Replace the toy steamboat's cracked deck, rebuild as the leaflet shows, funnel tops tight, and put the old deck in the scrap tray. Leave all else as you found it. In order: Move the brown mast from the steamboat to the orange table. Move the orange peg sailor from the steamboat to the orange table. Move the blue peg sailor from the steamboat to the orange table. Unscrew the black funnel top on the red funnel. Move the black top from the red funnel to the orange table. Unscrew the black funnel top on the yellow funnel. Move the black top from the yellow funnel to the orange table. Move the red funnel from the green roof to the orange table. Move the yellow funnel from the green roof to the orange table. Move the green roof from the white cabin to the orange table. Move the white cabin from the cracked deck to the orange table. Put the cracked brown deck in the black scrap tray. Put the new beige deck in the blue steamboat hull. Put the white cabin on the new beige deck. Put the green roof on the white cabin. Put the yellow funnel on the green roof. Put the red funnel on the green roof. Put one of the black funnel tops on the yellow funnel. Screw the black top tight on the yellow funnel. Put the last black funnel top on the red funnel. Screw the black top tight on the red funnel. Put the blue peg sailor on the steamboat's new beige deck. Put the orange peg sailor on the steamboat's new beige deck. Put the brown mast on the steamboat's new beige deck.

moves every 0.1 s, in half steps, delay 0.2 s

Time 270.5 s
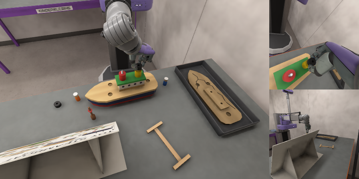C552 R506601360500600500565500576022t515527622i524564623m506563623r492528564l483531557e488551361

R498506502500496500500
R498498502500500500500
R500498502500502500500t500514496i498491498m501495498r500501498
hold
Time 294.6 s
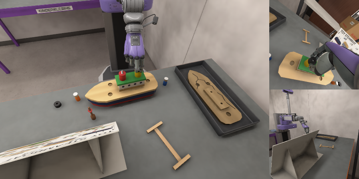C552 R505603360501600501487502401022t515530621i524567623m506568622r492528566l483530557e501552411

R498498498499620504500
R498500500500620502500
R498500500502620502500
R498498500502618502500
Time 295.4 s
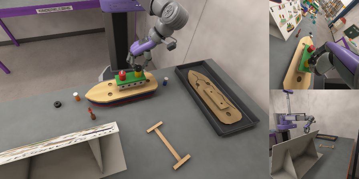C552 R505604359500600499402501518022t514530621i524566623m506567622r492528564l483531557e524552380

R498500502502508500500t501500500r500500501
R498498502500488500500t501499500i500501500m500501500r500500499
R498498502500460500500i500501500m500501500r500500499
R498498502500434500500t500498500i500503500m500503500
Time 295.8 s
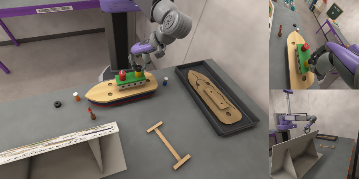C552 R505604359500600500410500543025t514528622i524567623m506568622r492528565l483531557e523553375

R497498504500408500500t500494500i500506500m500505500r500500503l500500502
R497498504500390500500t500493500r499501506l500500508
R497498504498382500500m501502500r499500506l500500505
R498498502498380500500t500498500m501501500r499502508l499501506
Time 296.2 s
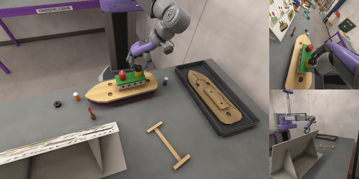C552 R505604359500600501400501495032t515524622i524571623m506572623r492528566l483531558e522552390

R498498502498380500500r500502506l500500503
R497498504498380500500t500501500r500502505l500500506
R497498504498378500500r500501503l500501506
R497496504496378497500l500501505
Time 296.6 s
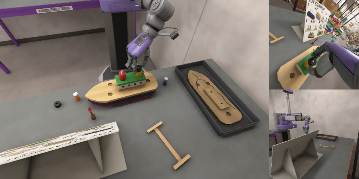C552 R505604359500600502436501423038t515521622i524573623m506574623r492530575l482531565e510552407

R498496502496382497500r500501501
R496496499496384497500
R496498499498382498500
R496498499501380496500
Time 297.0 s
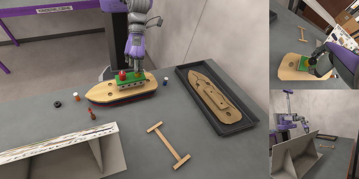C552 R505604360499600501513501401037t515522622i524574623m507574623r492531578l482532570e492552410

R498496500501380496500
R498496498501378496500
R498496500501378496500
R498498500501378496500t500501500
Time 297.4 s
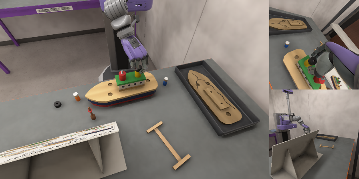C552 R505604360498600500581501441037t515522622i524574623m507574623r492532578l482532570e479552396

R498498500502378498500t500504500i500496500m500496500
R500498500502378498500t500505500
R500496500502378498500i499496500m500496500
R500496500504382501500t500504500i499496500m500496500
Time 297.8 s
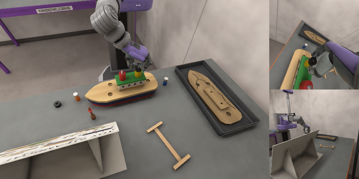C552 R505604359499600499598501520033t515524622i524572623m507572623r492532578l482532570e479553373

R500496500504416501500t500504500i500496500m500496500
Ri500496500m500496500
R498498502502490500500t500498500m500498500
R498498502t500504499r500499499
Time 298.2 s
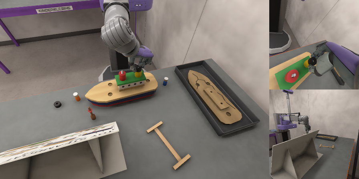C552 R505604359500600499564500577025t515527622i524567623m506567623r492532578l482532570e488553361

Rt501510497i499496499m500496498r500499496l501500497
R498498502500516500500t502516495i499493498m499493497l501499496
R498498502500556500500t502520493i499490497m499490496r500499496
R497498504500592500500r500499496l501499496
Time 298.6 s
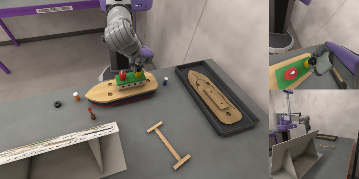C552 R505604359500600500563500577023t515528622i524567623m506566623r492531577l483532568e487553361

R499498504500610500500i498489498r500499496l501500496
R499498504498614500500r500499496l501500496
R500498502498614500500r500499496l501500496
R500498502498614498500t504519493r500499496l501500496
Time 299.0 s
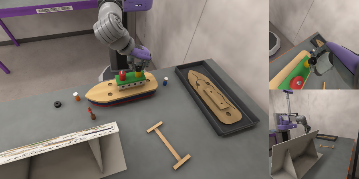C552 R505604359499600501596501527021t514529621i524566623m506565622r492530572l483531563e478553376

R500498502498614500500
R500498502498614500500r500499496l500500497
R500498502498614500500
R500498502498614502500t503519493i499489497r500500496
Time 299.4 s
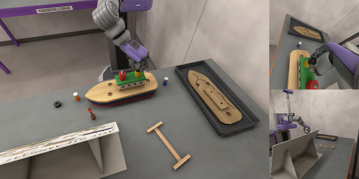C552 R505604359500600501587501451021t515529621i523566623m506565622r492529568l484531559e479552397

R500498502498614502500
R500498502496614501500
R500498502498614502500t502519493r500500497
R500498500498612502500
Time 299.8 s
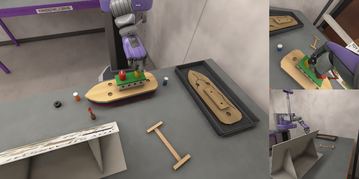C552 R505604360500600502528502404021t515530621i524566623m506565622r492529565l483531557e492552410

R500498500498614502500
R498498500497614504500
R498498500499614504500
R498498498502616502500
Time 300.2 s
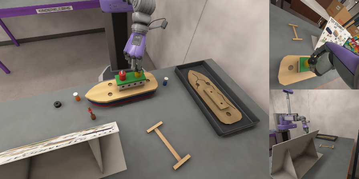C552 R505604360501600500453501412021t514530621i524566623m506565622r492528564l483531556e509553409

R498498498502614502500
R498498500502610502500
R496498499502602502500
R496498499502590500500t505519493
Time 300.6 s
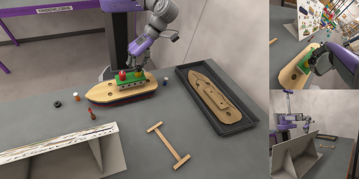C552 R505604359501600500405501470021t513530621i524565623m506565622r492528564l483531556e522553393

R496498501502574500500
R496498501502560500500t508520493
R498498502502546500500
R498498502502532500500
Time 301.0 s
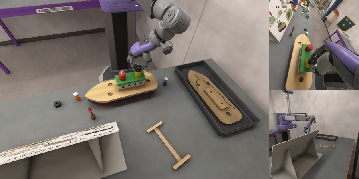C552 R505604359500600499404500527021t511529621i524564622m506565622r492528564l483531556e524553378

R498498502500516500500
hold
R496498501500502500500t510520493
hold
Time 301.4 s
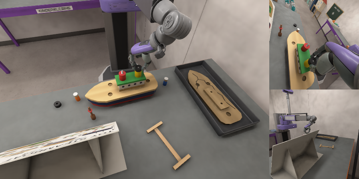C552 R505604359500600500410500544021t511529621i524564622m506565622r492528564l483531556e523553374

Rt509517494i498492498m500493498
Rt504507498i499497499m500497499r500500499
R498500502t500499500i500501500m500501500r500501500
Rr499500500
R498500502i500501500m500501500r500500499
Rt501500500i500501500m500501500r500500499
Rt501498500i500502500m500502500
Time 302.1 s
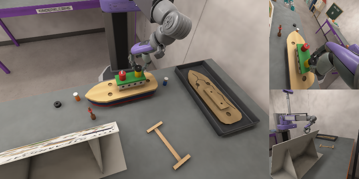C552 R505604359500600500410500545024t510527621i524566622m506567622r492528565l483531557e523553374

Rt502493500i500506500m500506500r500500503l500500502
Rt504491500i500508500m500507500r499501507l499500505
Rt503493500m500506500r499501505l499501510
Rt502497500i499504500r499502509l500501507
Rt501500501l500501505
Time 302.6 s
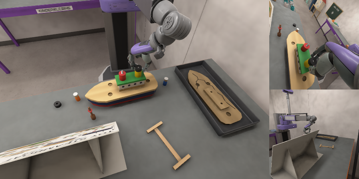C552 R505604359500600500411500545037t513520621i524573623m506573622r492529569l483531560e523553374

R498492502500492500500r500501506
R498480502500470500500r500501503l500501505
R488462500500450500500
R466446495500442500500
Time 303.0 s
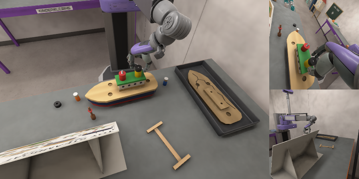C552 R505603359500600500409500541041t514519622i523575623m506575622r492531577l482532566e524552376

R439446486500438500500
R410468479498434500500l500500501
R390492476498430500500
R383510473498428500500l500500501
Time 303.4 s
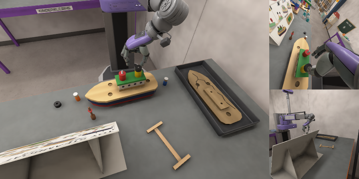C552 R497594357500600501400500502041t514519622i523575623m506575622r492531578l482532570e514544385

R383520473498428500500
R383526473498428502500
R384530475498430502500
R387532474496430499500
